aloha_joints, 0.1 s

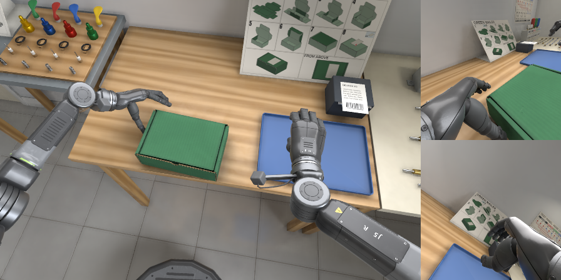R joints 78 74 -96 119 -10 -53 100, 553 -345 947, 64 -9 -76, 75 -9 65, 45, tips 15 17 125, 21 77 125, 4 77 126, -12 78 121, -27 80 109. L joints 66 18 -55 46 100 -55 -21, 640 48 853, -21 -51 -83, -81 56 -14, 96, tips 15 12 123, 21 -105 125, 4 -107 126, -13 -107 122, -28 -104 103. Torso joints 268. Base. Camera 213 -151 1528, 46 3 -89, 4 -100 -1
[1.151, 0.311, -0.953, 0.807, 1.739, -0.961, -0.362, 1.00, 0.015, 0.012, 0.123, 0.021, -0.105, 0.125, 0.004, -0.107, 0.126, -0.013, -0.107, 0.122, -0.028, -0.104, 0.103, 1.362, 1.286, -1.668, 2.076, -0.176, -0.928, 1.743, 0.46, 0.015, 0.017, 0.125, 0.021, 0.077, 0.125, 0.004, 0.077, 0.126, -0.012, 0.078, 0.121, -0.027, 0.080, 0.109, 0.268, 0.000, 0.000, 0.000]

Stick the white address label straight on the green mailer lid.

[1.151, 0.310, -0.953, 0.805, 1.739, -0.961, -0.363, 1.00, 0.015, 0.013, 0.123, 0.021, -0.106, 0.124, 0.004, -0.107, 0.126, -0.013, -0.107, 0.122, -0.028, -0.105, 0.102, 1.293, 1.344, -1.636, 1.946, -0.361, -0.774, 1.897, 0.47, 0.015, 0.017, 0.125, 0.021, 0.077, 0.125, 0.004, 0.077, 0.125, -0.012, 0.077, 0.121, -0.027, 0.080, 0.109, 0.268, 0.000, 0.000, 0.000]
